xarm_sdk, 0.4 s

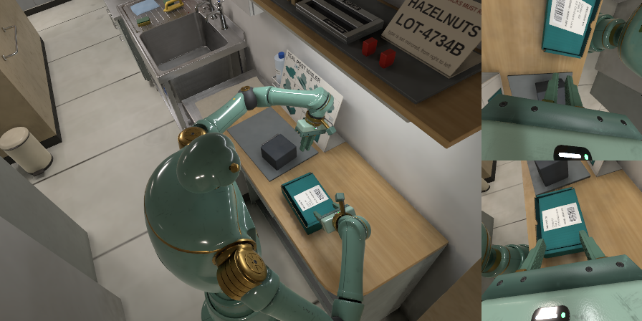R 409 -48 137, 0 77 -64, 100 3 4, 66. L 452 198 205, -34 -10 -94, -94 -4 34, 14. Base. Camera 71 -570 1212, 10 63 -77, 93 -34 -16
right.set_servo_cartesian([409.0, -48.2, 137.0, 176.6, -50.0, 94.3])
right.set_gripper_position(506)
left.set_servo_cartesian([451.7, 198.0, 205.1, 160.0, -4.4, -86.1])
left.set_gripper_position(108)
base.move(0.0, 0.0, 0.0)

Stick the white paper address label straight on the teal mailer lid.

right.set_servo_cartesian([410.2, -93.9, 156.1, 177.0, -50.0, 94.3])
left.set_servo_cartesian([451.4, 198.4, 205.0, 160.0, -4.4, -86.1])
base.move(-0.1, 0.1, 0.0)
